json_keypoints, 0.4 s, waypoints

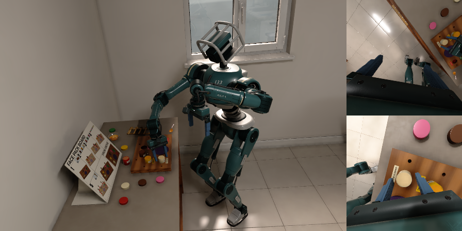R 544 16 55, 2 24 -97, 100 -10 -1, 58. L 470 299 351, 0 0 -100, 0 -100 0, 110. Base. Camera 1138 1156 1017, -46 -75 -47, -82 57 -9
{"right": {"points": [541.9, -13.1, 171.4, 505.0, 19.6, 55.3, 582.6, 12.1, 54.7]}, "left": {"points": [469.6, 299.3, 470.8, 469.6, 234.3, 350.8, 469.6, 364.3, 350.8]}, "base": [0.0, 0.0, 0.000]}

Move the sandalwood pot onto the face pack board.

{"right": {"points": [538.2, -79.1, 209.9, 501.2, -46.3, 93.8, 578.8, -53.8, 93.2]}, "left": {"points": [469.5, 299.2, 470.9, 469.5, 234.2, 350.9, 469.5, 364.2, 350.9]}, "base": [-0.1, 0.0, 0.000]}
